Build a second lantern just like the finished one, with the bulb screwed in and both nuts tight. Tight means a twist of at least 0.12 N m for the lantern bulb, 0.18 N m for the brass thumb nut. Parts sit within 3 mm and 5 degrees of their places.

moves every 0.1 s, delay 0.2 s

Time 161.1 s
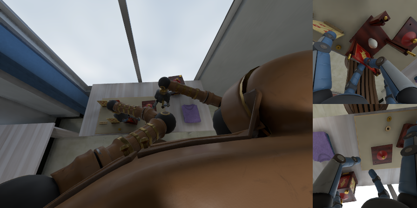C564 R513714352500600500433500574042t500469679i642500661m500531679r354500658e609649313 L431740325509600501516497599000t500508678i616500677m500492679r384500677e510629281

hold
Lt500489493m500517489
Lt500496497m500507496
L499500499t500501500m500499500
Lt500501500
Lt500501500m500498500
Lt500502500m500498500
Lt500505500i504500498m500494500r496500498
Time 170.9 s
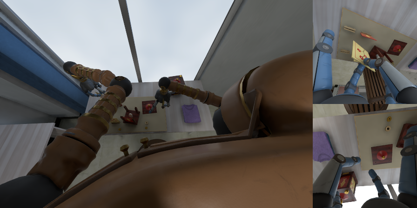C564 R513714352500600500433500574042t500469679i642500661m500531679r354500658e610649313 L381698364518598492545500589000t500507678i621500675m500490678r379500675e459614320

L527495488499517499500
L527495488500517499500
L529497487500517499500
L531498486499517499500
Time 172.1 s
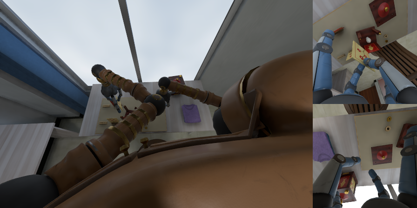C564 R513714352500600500433500574042t500469679i642500661m500531679r354500658e609649313 L423695346507598481595499530000t500507678i621500675m500490678r379500675e501621297

L533500484499517499500
L531501485500516499500
L528501486500514499500
L522502488499512500500
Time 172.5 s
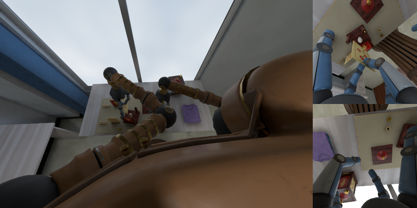C564 R513714352500600500433500574042t500469679i642500661m500531679r354500658e609649313 L436696341503598480600499507000t500507678i621500675m500490678r379500675e510624286

L517503492499509500500
L511503496499506499500
L506504499500504499500
L504505500500503499500
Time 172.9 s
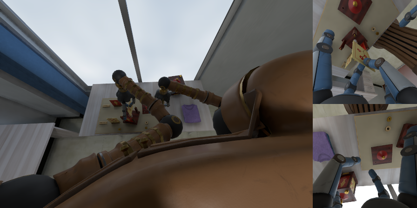C564 R513714352500600500433500574042t500469679i642500661m500531679r354500658e609649314 L445697337499598479599499490000t500507678i621500675m500490678r379500675e517627275

L504506499500503499500
L503505499
L501503499500501500500
L499501499
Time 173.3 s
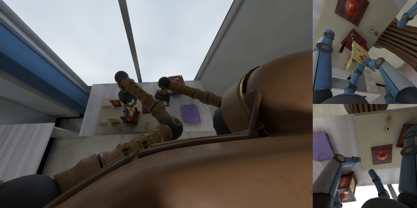C564 R513714352500600500433500574042t500469679i642500661m500531679r354500658e609649313 L447699337499598479599498485000t500507678i621500675m500490678r379500675e517627273

L499501498
L499500498
hold
hold
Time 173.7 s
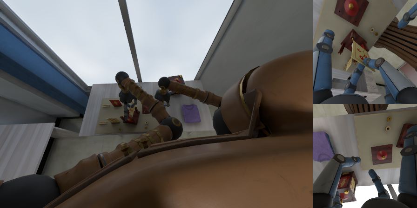C564 R513714352500600500433500574042t500469679i642500661m500531679r354500658e609649313 L448700337499598479599498485000t500507678i621500675m500490678r379500675e517628273

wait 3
L498500499
hold
L499500499
hold
hold
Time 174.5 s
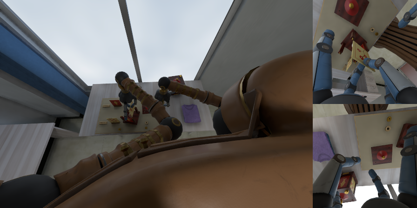C564 R513714352500600500433500574042t500469679i642500661m500531679r354500658e609649313 L447700337499598479599498485000t500507678i621500675m500490678r379500675e516628273

hold
L500500498501500500500
L500501497
L500501497
L500502497
L500503498t500486492m500522485
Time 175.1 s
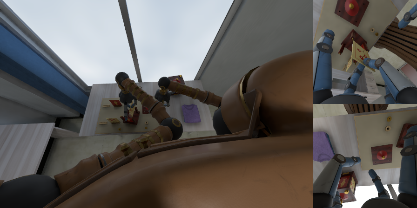C564 R513714352500600500433500574042t500469679i642500661m500531679r354500658e609649313 L447701337499598480599498485000t500507678i621500675m500490678r379500675e517628273

L500504499e500498501
L499505499e500499501
L500506499e499501501
L500505499e499502500
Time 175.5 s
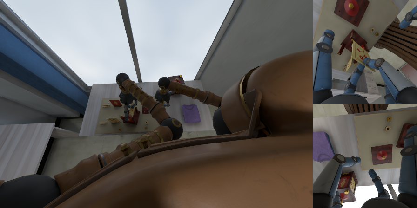C564 R513714352500600500433500574042t500469679i642500661m500531679r354500658e609649313 L448703337499598480599498485000t500507679i621500675m500490679r379500675e517629272

L500504499e499501500
L499504498
L499504498
L499504498
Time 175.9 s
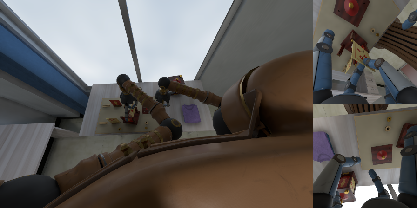C564 R513714352500600500433500574042t500469679i642500661m500531679r354500658e609649313 L448705337499598480599498485000t500507679i621500675m500490679r379500675e516629272

L498503499
L498503499
L499503498
L499503498
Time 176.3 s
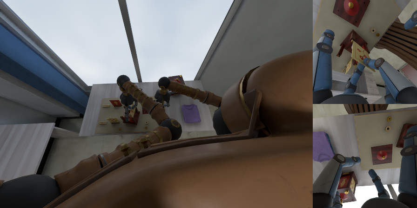C564 R513714352500600500433500574042t500469679i642500661m500531679r354500658e609649313 L447707337499598480599498485000t500507679i621500675m500490679r379500675e516630272

L499503498
L499504498
L500504499
L500504499
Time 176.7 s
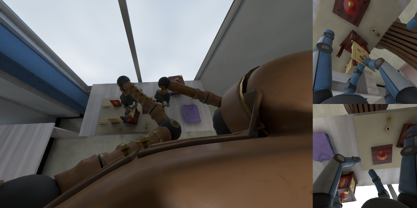C564 R513714352500600500433500574042t500469679i642500661m500531679r354500658e609649313 L447709337499598480599498485000t500507679i621500675m500490679r379500675e515631272

L499505498
L499503498
hold
hold
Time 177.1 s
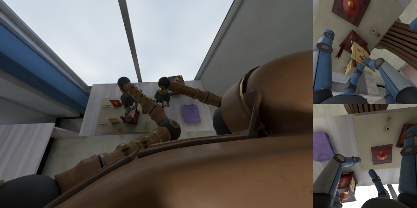C564 R513714352500600500433500574042t500469679i642500661m500531679r354500658e609649313 L447711336499598479599498485000t500507679i621500675m500490679r379500675e515632271

L499503499
L499508499
L499511499
L500514499
L501517499
